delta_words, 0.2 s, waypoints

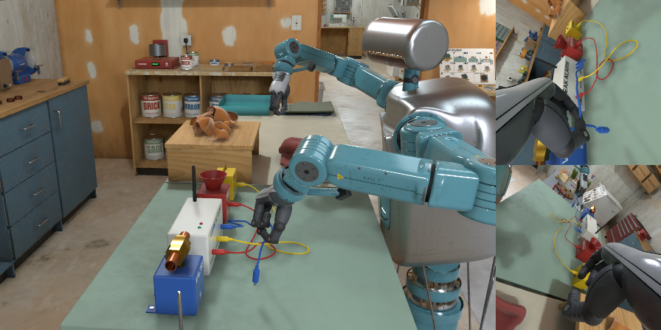R 101 348 1553, 0 100 -1, -41 0 -91, 12, tips 17 27 106, 18 66 108, 6 43 74. L 29 446 867, -23 97 -12, 44 0 -90, 0, tips 18 -38 107, 19 -51 108, 6 -45 63. Camera 570, 0 32 95, 100 0 0

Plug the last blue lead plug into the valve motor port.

R right 0 open 1t500500500i500500500m500500499 L right 2 down 6 away 5 ccw 1 open 1t503480486i505518485m500500500
